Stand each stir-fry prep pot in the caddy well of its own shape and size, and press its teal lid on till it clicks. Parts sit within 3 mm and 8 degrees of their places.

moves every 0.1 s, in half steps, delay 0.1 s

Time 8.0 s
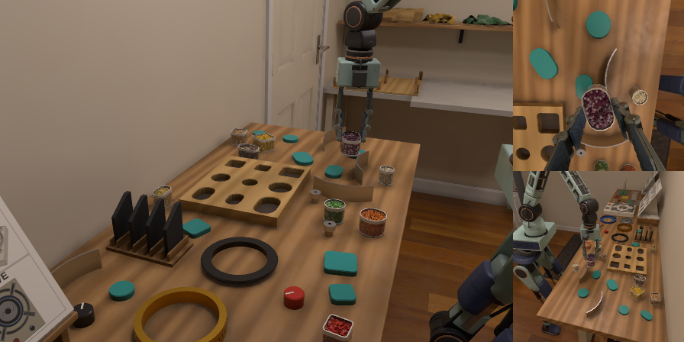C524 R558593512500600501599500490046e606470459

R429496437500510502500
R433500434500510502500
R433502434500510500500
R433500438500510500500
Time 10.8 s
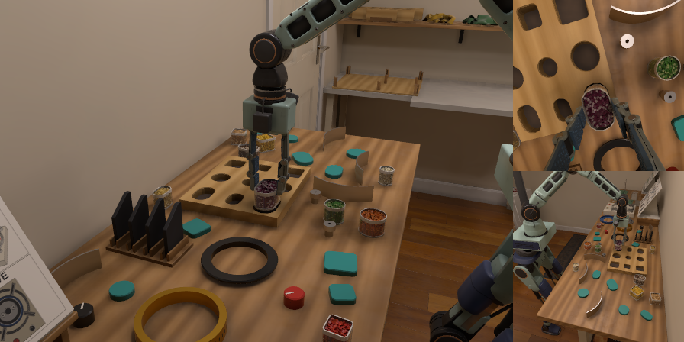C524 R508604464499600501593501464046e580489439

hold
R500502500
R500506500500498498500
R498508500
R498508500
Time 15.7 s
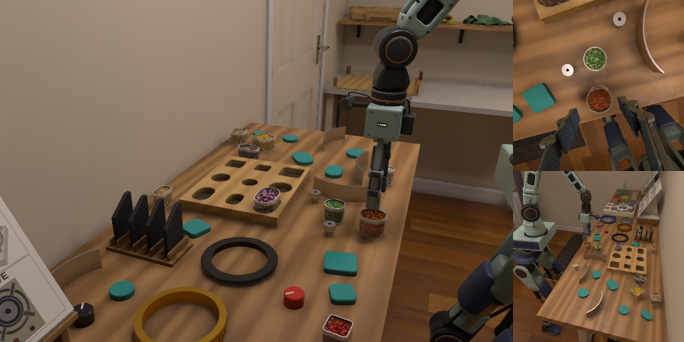C524 R562600447500600500539500592072e619463445

R500510502
R498520502
R498532502
R500540502
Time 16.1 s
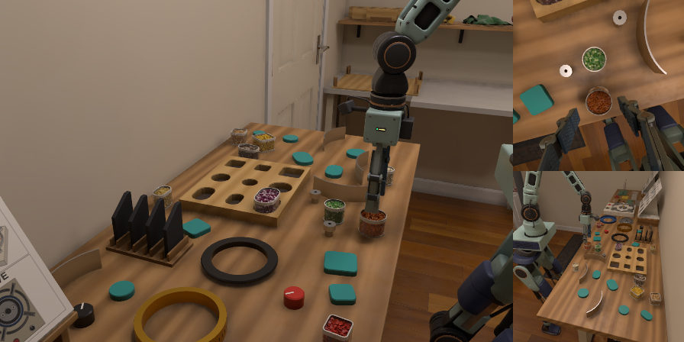C524 R562605448500600500539500592072e615465444

R500540502500500502500
R499534504
R499524504
R498516502
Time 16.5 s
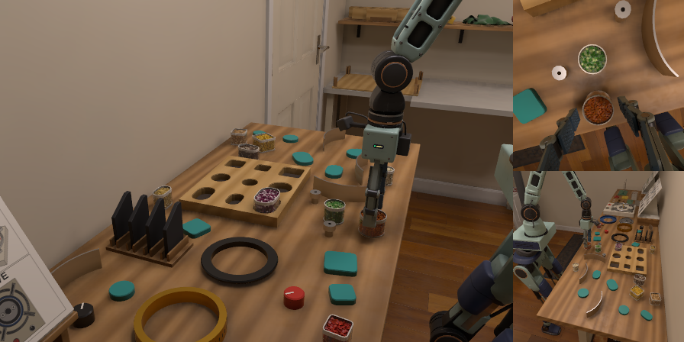C524 R562612448500600500539500592072e610467444

R500508500
hold
hold
R498500500500500500472
hold
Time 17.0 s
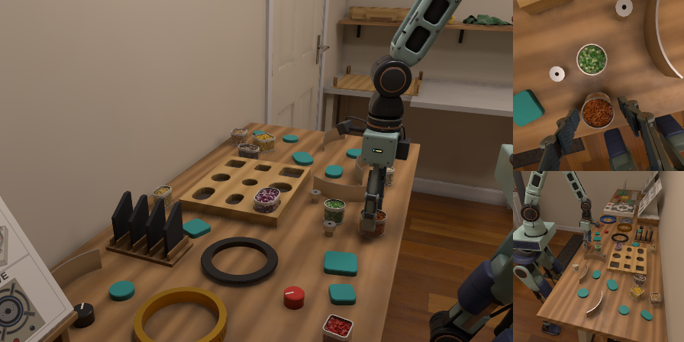C524 R562613448500600500539500592072e608468444

R500500500
hold
hold
hold
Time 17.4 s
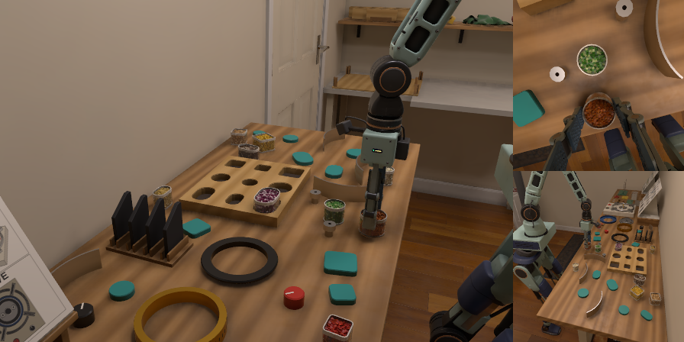C524 R562613448500600500539500592052e608468444

hold
hold
R500480500
R500456498
R500436502
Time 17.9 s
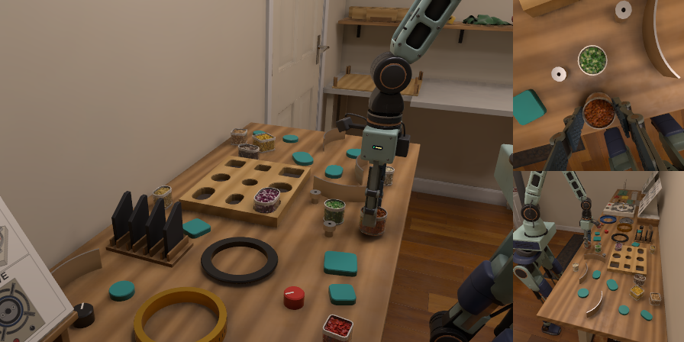C524 R562609448499600500539500592052e612466444

R495428509
R473442524
R451466541500498500500
R438486552
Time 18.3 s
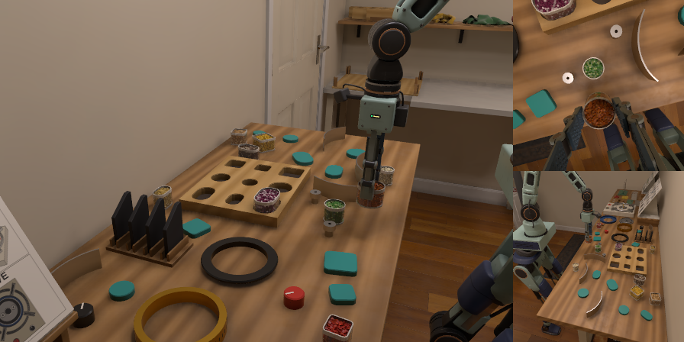C524 R556596453499600500538501592052e618464446

R433492559
R433494557502498500500
R429496558
R429500558500498502500
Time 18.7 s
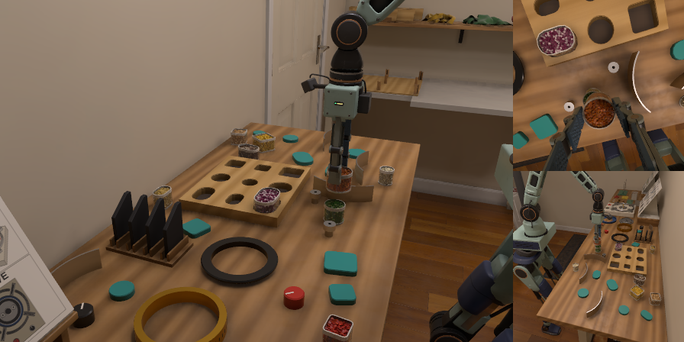C524 R541595466500600500537500593052e606468449

R427500560
R427500562
R429498558502498502500
R430500553
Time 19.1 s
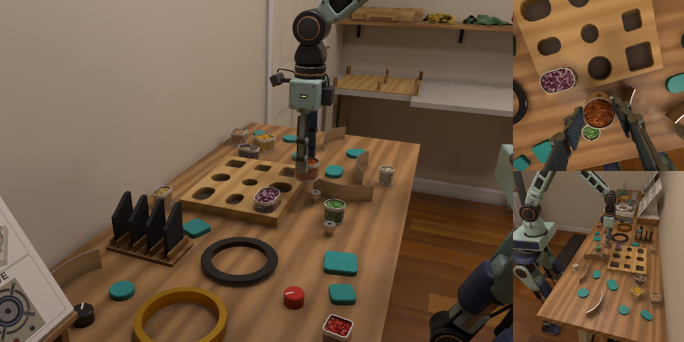C524 R525595479500600500536500593052e594476455

R440506548
R460526533
R480544517e469528506
R491546505e478522499
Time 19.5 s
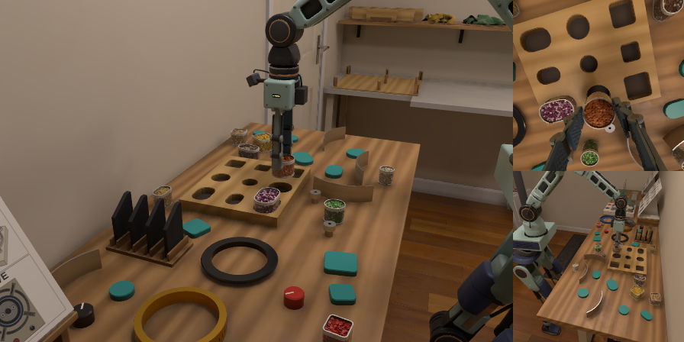C524 R516599486500600500536500593052e587482459

R496536501e486514500
R500520498
hold
hold
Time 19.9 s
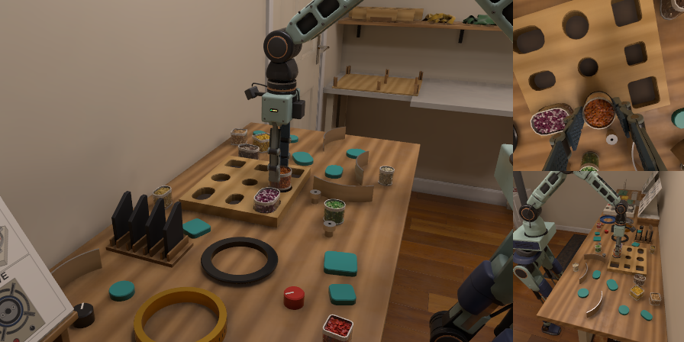C524 R515605487499600500536500593052e583486459

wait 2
R502502500
R502506500498498498500
R502508502
R500508502
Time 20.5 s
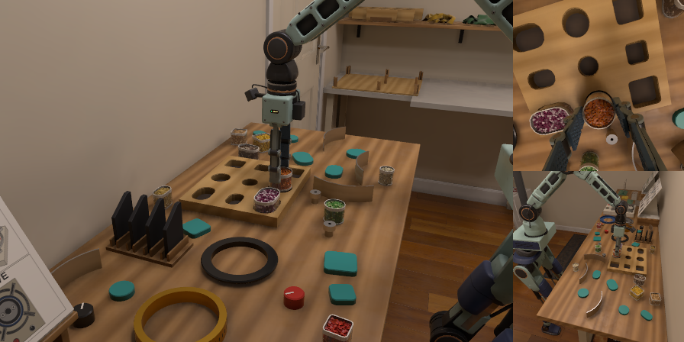C524 R516607487500600499535500594052e583487459

R498508500
R498508500
R500510500
R500510500
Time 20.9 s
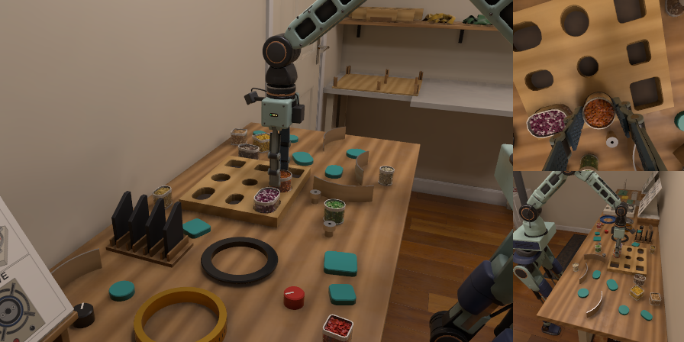C524 R515609487500600499535501594052e582488460

R502508500
R502508500
R502510500
R500510500
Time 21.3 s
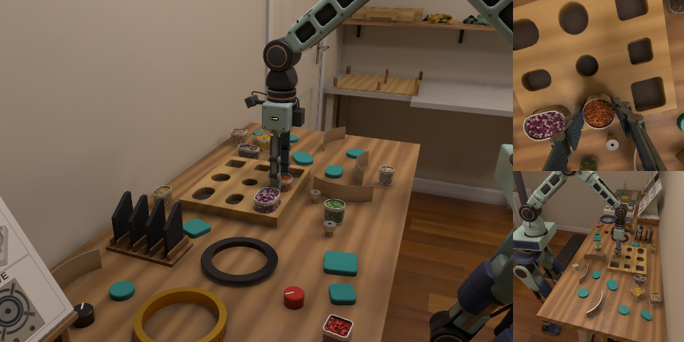C524 R516611487500600499535501594052e581488460

hold
R500500500
hold
hold
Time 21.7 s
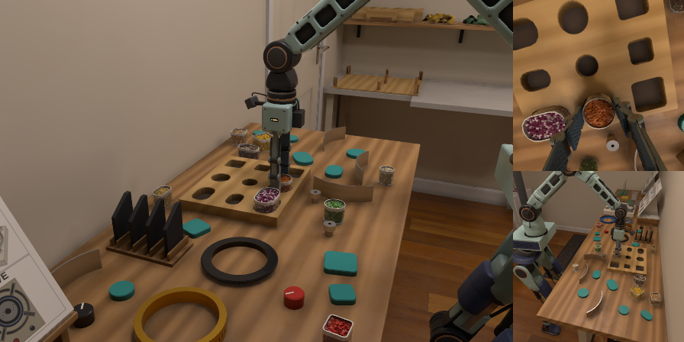C524 R515611487500600500535500594052e581488460

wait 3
R500500500500500500514
R500500500500500500510
hold
hold
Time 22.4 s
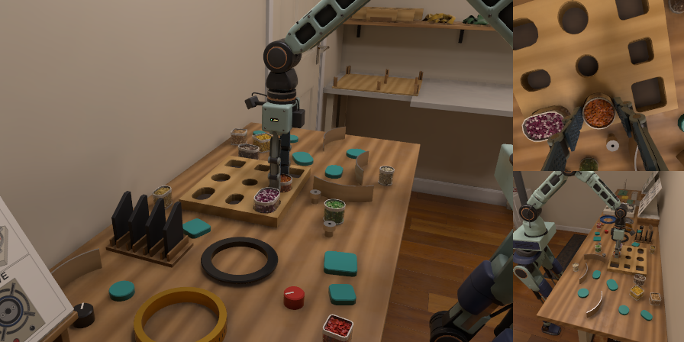C524 R516611487500600500535500594061e581488460

hold
hold
R500482500
R500460500
R501438496
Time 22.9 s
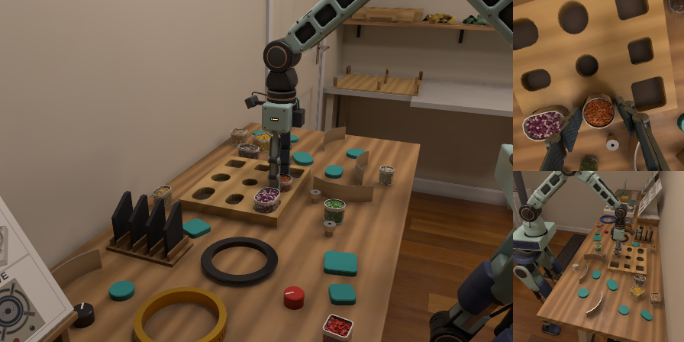C524 R516609487500600499535500594063e582488460

R504432485
R505450461500502500500
R506476435
R509492414500502498500
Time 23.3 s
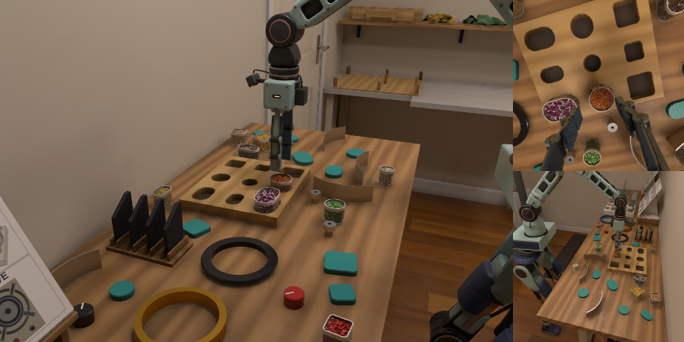C524 R517596481499600500536501593063e588480455

R512496408
R514496407500502500500
R512498410500504500500
R513498412
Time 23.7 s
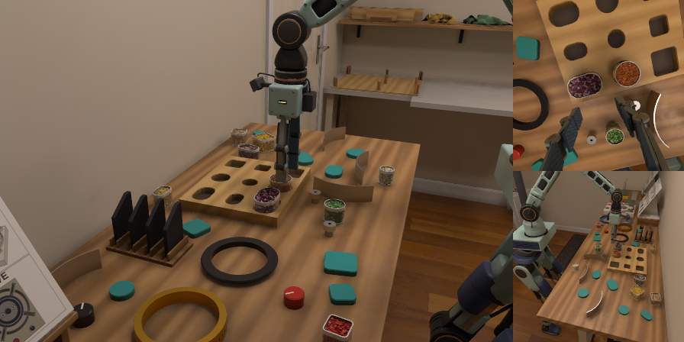C524 R519595463500600500537500593063e592478448

R514498407
R514498407500502500500
R512498404500504500500
R512496406
